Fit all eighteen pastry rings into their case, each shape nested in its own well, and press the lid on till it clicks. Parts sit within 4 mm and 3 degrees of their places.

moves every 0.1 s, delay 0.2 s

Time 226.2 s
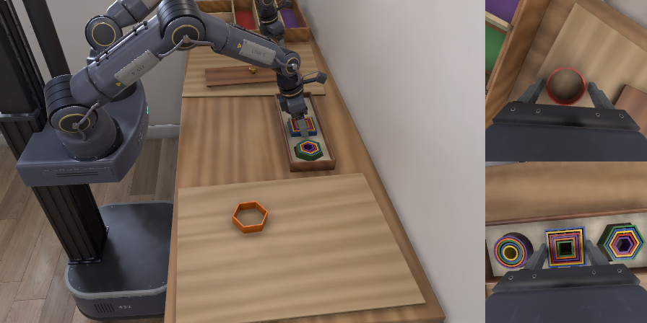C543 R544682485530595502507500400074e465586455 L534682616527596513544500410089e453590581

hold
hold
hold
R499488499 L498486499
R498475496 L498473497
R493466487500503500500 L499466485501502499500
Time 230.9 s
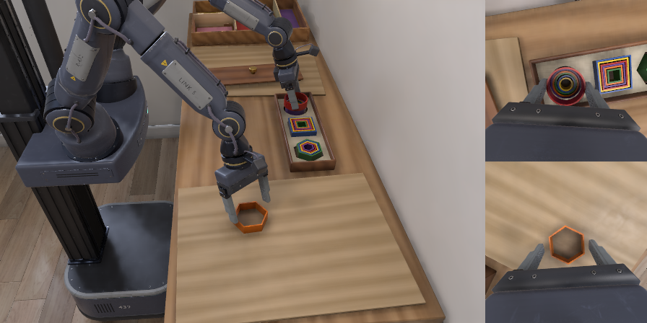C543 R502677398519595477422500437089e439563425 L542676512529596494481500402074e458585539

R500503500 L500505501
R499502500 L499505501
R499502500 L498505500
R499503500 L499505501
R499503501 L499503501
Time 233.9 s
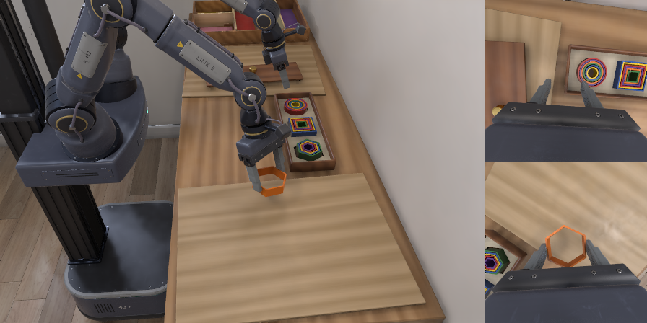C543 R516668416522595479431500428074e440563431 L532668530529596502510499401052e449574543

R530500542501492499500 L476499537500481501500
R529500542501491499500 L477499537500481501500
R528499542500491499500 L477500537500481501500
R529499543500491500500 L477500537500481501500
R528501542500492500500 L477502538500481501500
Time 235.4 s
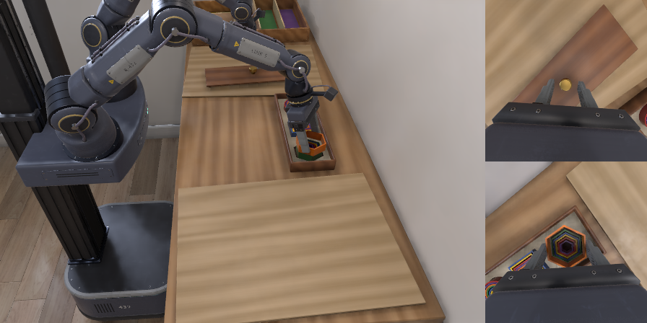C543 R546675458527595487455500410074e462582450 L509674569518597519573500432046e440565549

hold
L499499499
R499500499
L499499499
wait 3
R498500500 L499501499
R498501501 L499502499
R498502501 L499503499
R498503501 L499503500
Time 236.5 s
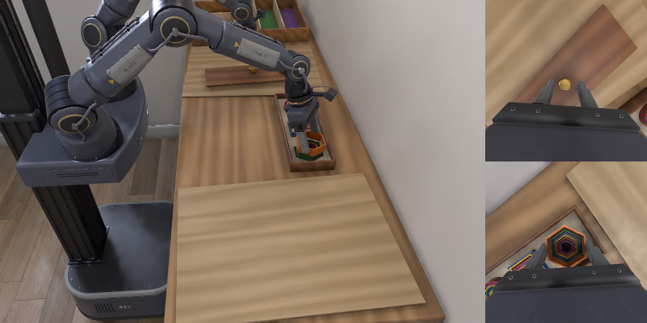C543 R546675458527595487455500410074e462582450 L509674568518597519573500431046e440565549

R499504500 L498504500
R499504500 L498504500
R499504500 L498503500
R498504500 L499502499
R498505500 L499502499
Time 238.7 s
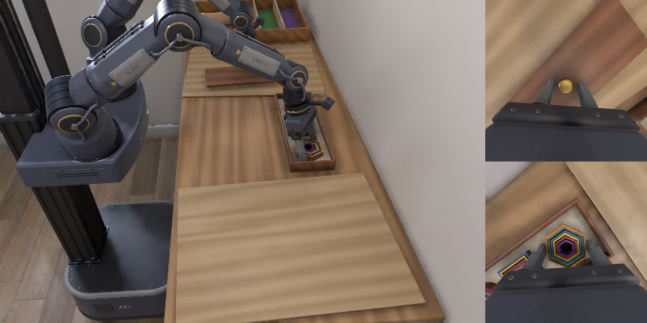C543 R545682459527595487455500410087e464585451 L508680568517597519573500432041e443568548

hold
hold
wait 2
R499492500 L499485499e494494504
R499484500 L500472498500501500500e487489505
R498477499 L503465490501505499500e484487502
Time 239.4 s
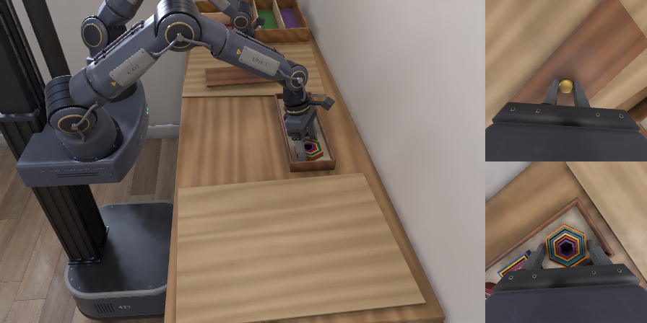C543 R545682459527595487455500410081e464585451 L508680568517597519573500432027e443568548

R497475495 L505468480501510500500
R494475487500498500500 L510477471501515500500
R489478479500496500500 L513489468501518500500
R484485473500494499500 L515496466501519499500
R482491471500494499500 L515497466500519499500
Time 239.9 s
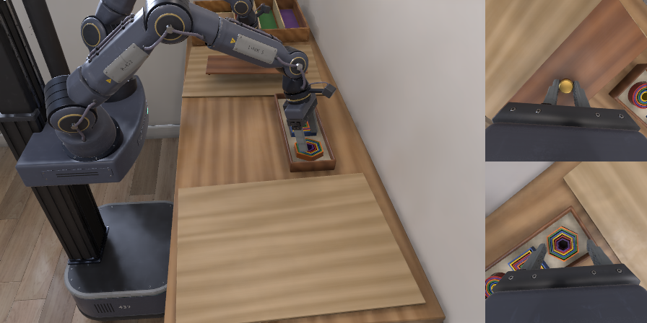C543 R543671455528595487457500410081e460579448 L511666559520597517560501420027e436562549

R481495470500494500500 L515498465500519499500
R480496469500493500500 L515499464500520499500
R480497469499493500500 L516500465500520499500
R480497468499494499500 L516500465500519499500
R481497469500494499500 L515499465501519499500
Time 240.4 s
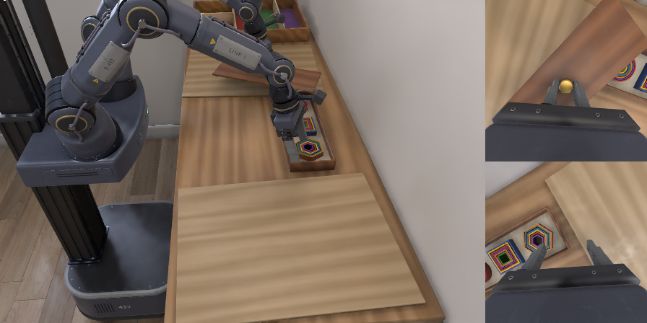C543 R534667440530595490468501405081e451570436 L520666541526596509529501404027e440565546

R482497468500494500500 L514497464501519499500
R481496469500494500500 L515497463500520499500
R481496470500494499500 L515499464500519499500
R480497470500493499500 L515499465500519499500
R481498469499493500500 L513498464500520499500
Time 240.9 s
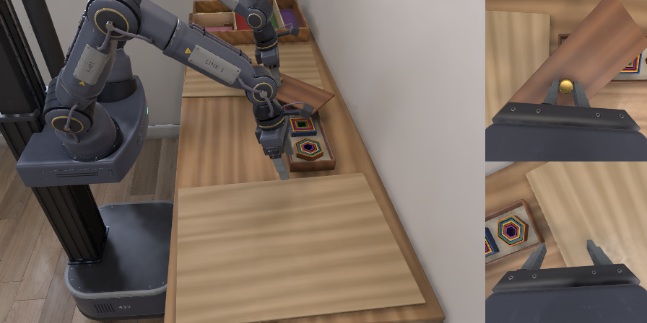C543 R525666424532595493479500402081e442566424 L528666522528596500494502400027e445570543

R482497469499494500500 L513498464499520499500
R483496471500494500500 L512498464500519499500
R484496473500494499500 L513498466500519499500
R485496475500494499500 L513498466500520499500
R488497480500496500500 L514501469499519499500
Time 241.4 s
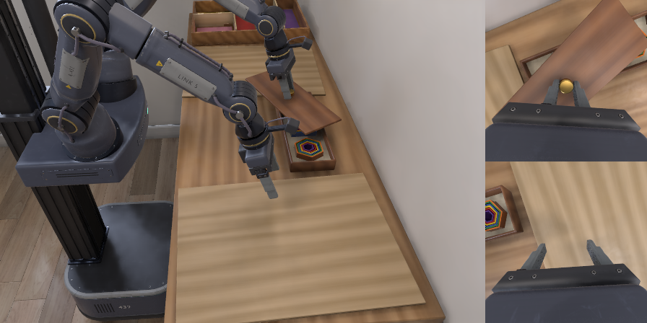C543 R516664408533594497491500400081e433564414 L535666503528596491459503409027e453577540

R490497484500497500500 L515504468499519498500
R494498490500498500500 L513506473499516498500
R495499493500498500500 L510507479499513499500
R496500497 L505507489500508499500
R498502499 L501507496500504499500
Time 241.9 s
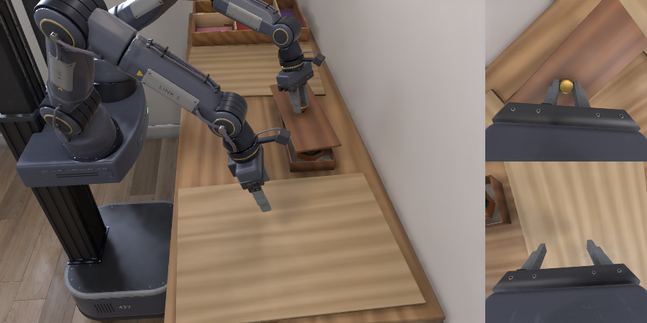C543 R511664399534594499497500400081e427563409 L543668487524595481432503427027e461590534

L499504499
hold
hold
hold
hold
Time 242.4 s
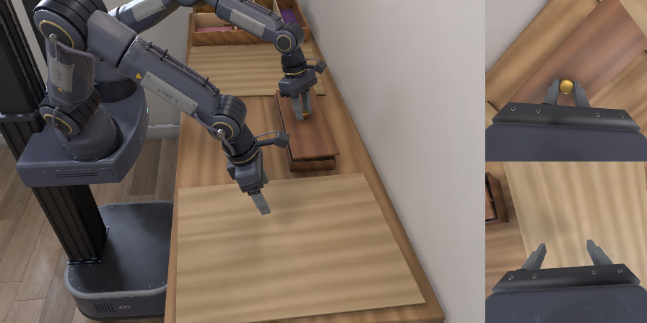C543 R511664398534594499498500400081e427564408 L544671484524595480428504431027e463594532

hold
R499498502 L499497503
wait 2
R498499501
hold
R499499501 L498499501
L497500501500500501500
L497502501
L498503501
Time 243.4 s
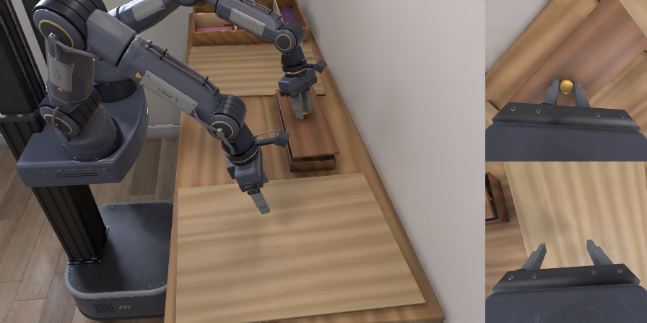C543 R510664398534594499498500400081e427563409 L544671485524595480428504431027e463594533

L498502502
L498501503
L498500503
L498500502501500500500
L498501501502500500500
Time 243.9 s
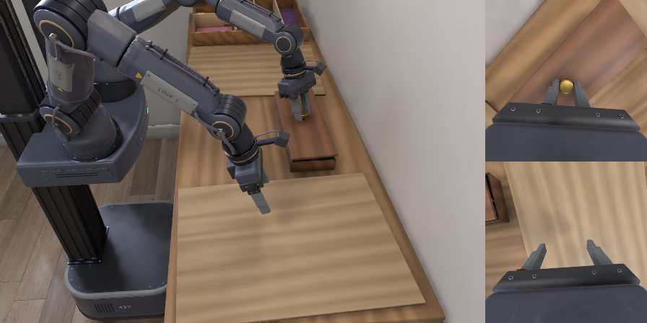C543 R511664398534594499498500400081e427563409 L543673485523595480428503431027e463595533

L497500500502500500500
L496499501
L497499501500500503500
L498501501499500506500
L499503501499500505500
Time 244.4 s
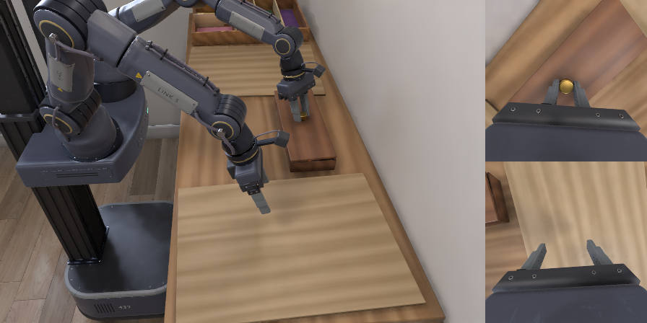C543 R511664398534594499498500400081e427563409 L543673485523596482428505431027e463594532

L499502501
L498500501500500501500
hold
hold
L498499501
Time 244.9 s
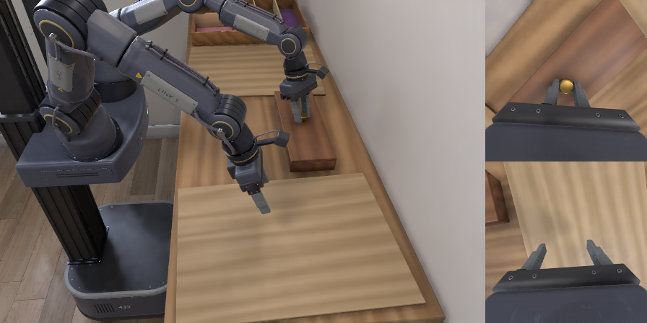C543 R511664398534594499498500400081e427563409 L543675485517597482428500431027e465599531

hold
L499496500499501498500
L500494499499501496500
L501492499498501495500
L502491499498501495500
L503491499497501496500
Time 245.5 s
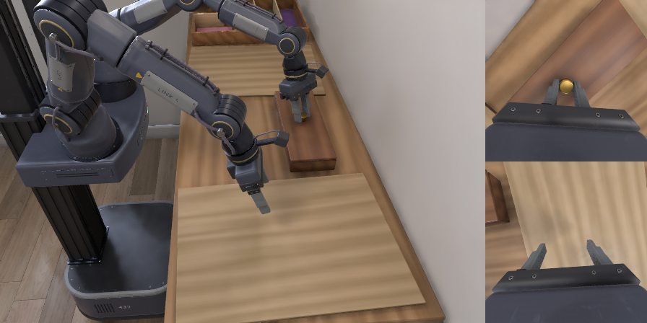C543 R511664398534594499498500400081e427563409 L543674485520596481427501431027e464598532

L501496499498501497500
L500499498
L499502498
L499503498
L499502499
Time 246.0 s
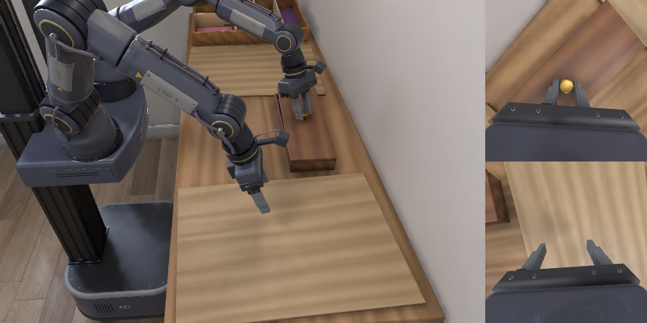C543 R511664398534594499498500400081e427563409 L544672485524595478426503432027e463595534

L499501500
L499501500500500500500
L499501500502500500500
L497501500
L496501500
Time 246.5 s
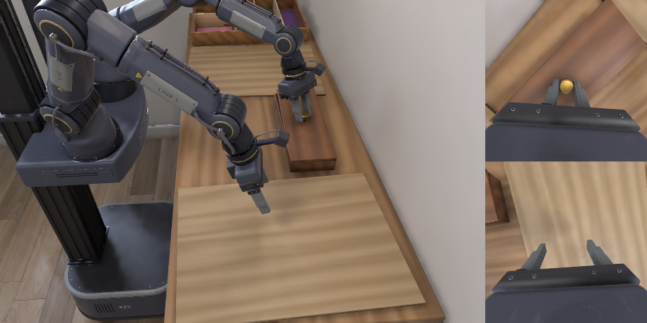C543 R511664398534594499498500400081e427564409 L544674485524595479427503432027e463595534

L496502499500500503500
L498502499500501506500
L500502500499501505500
R499499501 L500503500
L500503500
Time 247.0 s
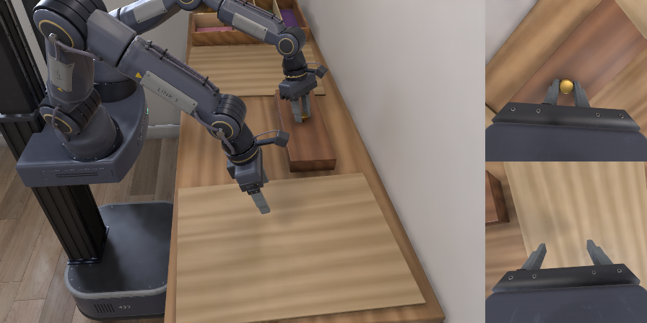C543 R510664398534594499498500400081e427563409 L543674485519596481426501433027e464597532

L500503500
hold
hold
L499502500
L499500500499500499500
L499497500498500498500
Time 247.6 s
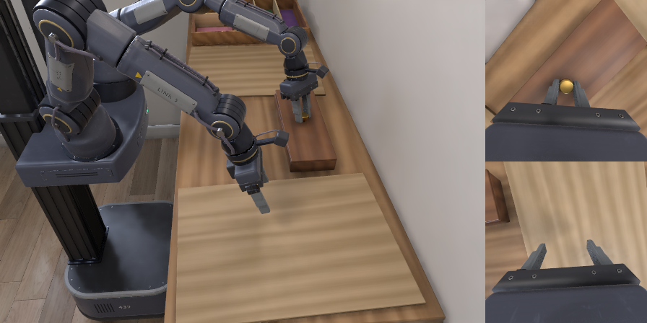C543 R510664398534594499498500400081e427564409 L544674485519596480426500433027e465599532

L499494500497499497500
L499492499497499496500
L499492500498500496500
L499496500
L500500500
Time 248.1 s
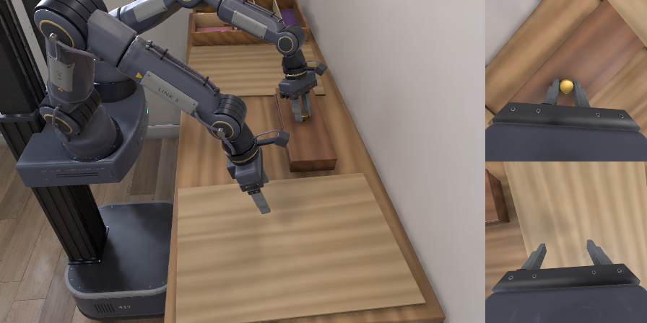C543 R511664398534594499498500400081e427563409 L544673485522595477427501432027e464596534

L500503500
L499503500
L499502501
L499501501
L499501501501500499500
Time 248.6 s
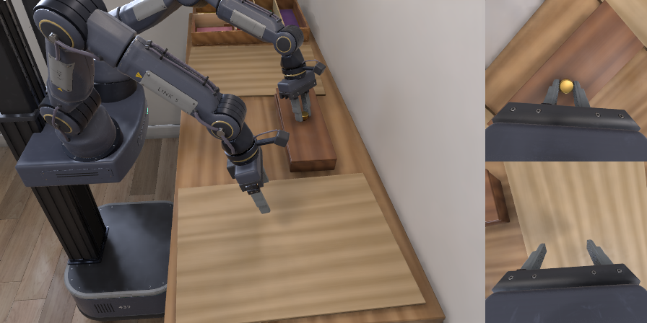C543 R511664398534594499498500400081e427563409 L544673485523594477426501432027e464595534

L498502501502500499500
L497501500
L495501500501500501500
L496503500500500504500
L497504500500501506500
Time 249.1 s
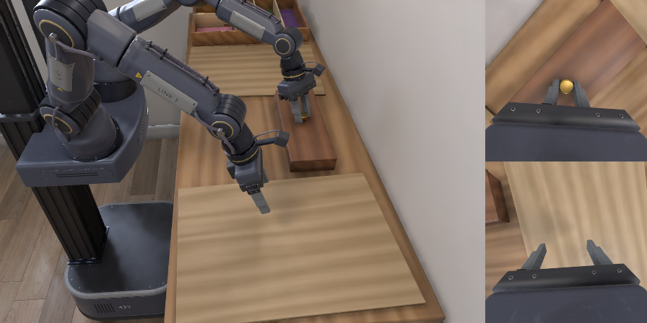C543 R511664398534594499498500400081e427563409 L544674485524594478427503432027e463595534

L499503499
L499504499500500502500
hold
hold
L499507499499500501500
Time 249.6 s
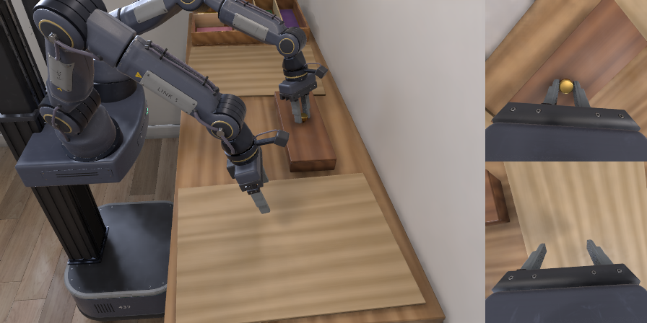C543 R510664398534594499498500400081e427563409 L543675485519596479427500432027e465598533

L499510500
L499513500
L499516500
L499517501
L499519500
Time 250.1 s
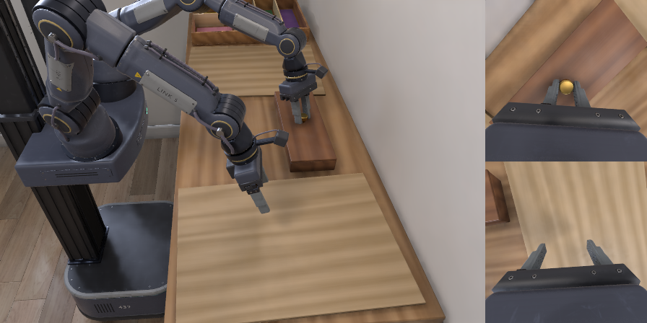C543 R510664398534594499498500400081e427564409 L543675485519596477427499432028e465599533

hold
hold
hold
L499510501
L499503501
L499500500
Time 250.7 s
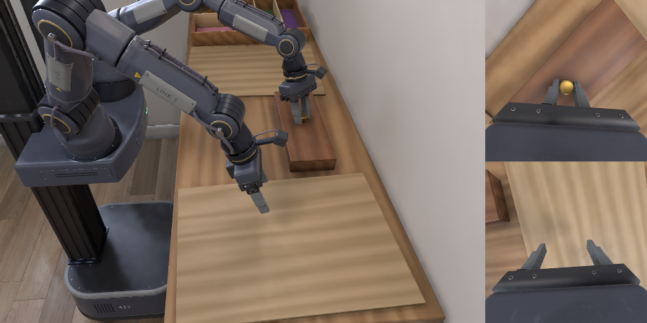C543 R510664398534594499498500400081e428564409 L543676485520595478427499432027e465599533

L499499500
hold
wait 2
L499498501500500500500
hold
hold
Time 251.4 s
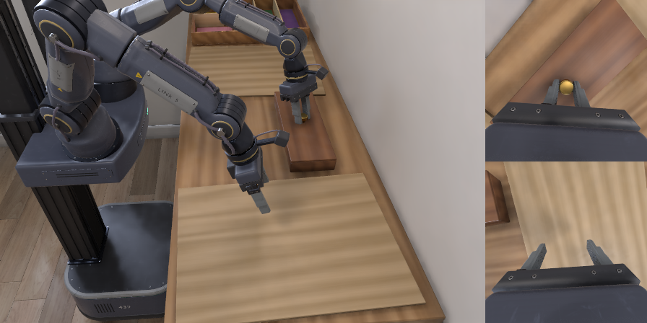C543 R511664398534594499498500400081e427563409 L543676485518596479427499432027e465599533

hold
L499499501500500500519
hold
hold
hold
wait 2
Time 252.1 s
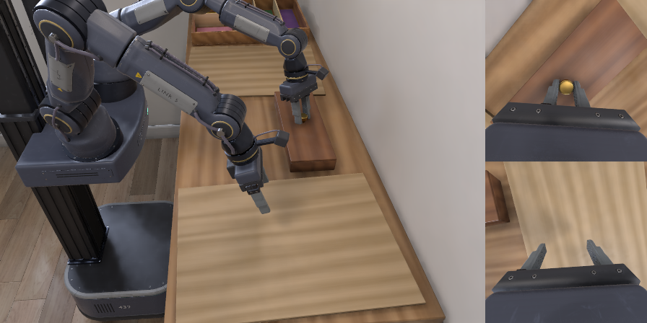C543 R510664398534594499498500400081e427563409 L543676485518596479427499432035e465599532

L498496501499500500500
L497487500
L494475500
L489465501
L482462500
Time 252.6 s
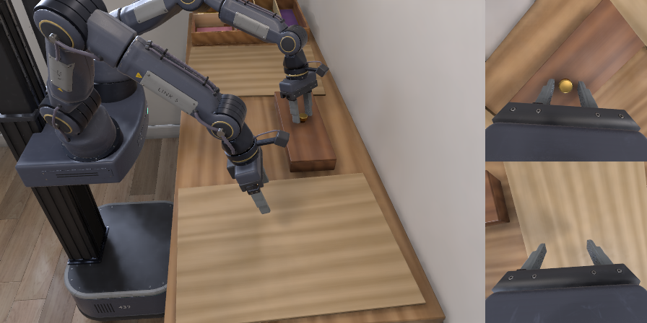C543 R511664398534594499498500400081e427563409 L543672485518596478427498432046e465598533

L473463498
L466470496
L466478497
L473487499
L485494500
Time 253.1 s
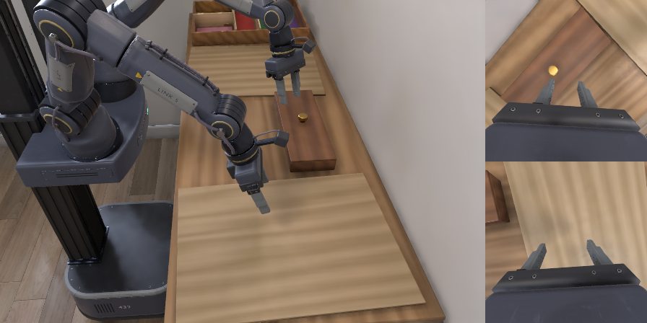C543 R510664398534594500498500400081e427563409 L531655484519596478427499432046e456582536

hold
L499499501
hold
hold
hold
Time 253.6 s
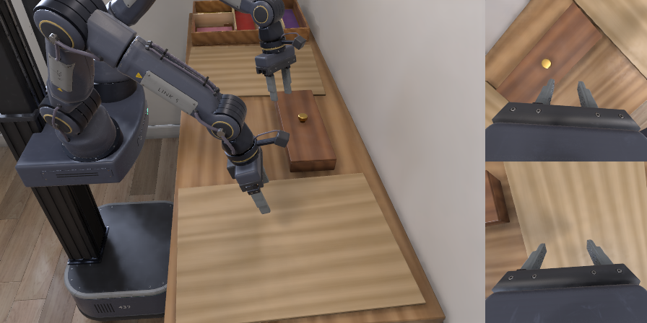C543 R511664398534594499498500400081e427564409 L526653483518596478427499432046e452576538

hold
hold
hold
hold
hold
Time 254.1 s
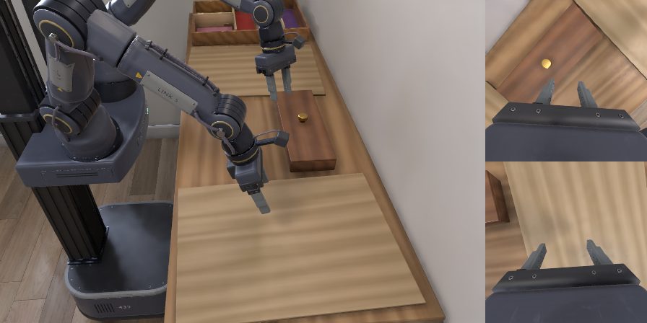C543 R511664398534594499498500400081e427563409 L526653483518596478427498432046e452576538

hold
hold
hold
hold
hold
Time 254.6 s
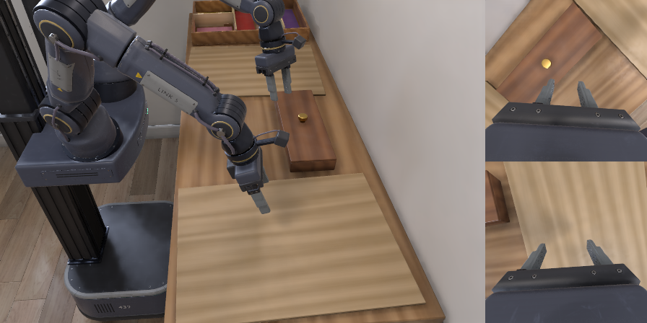C543 R511664398534594499498500400081e427563409 L526653483518596478427498432046e452576538

done
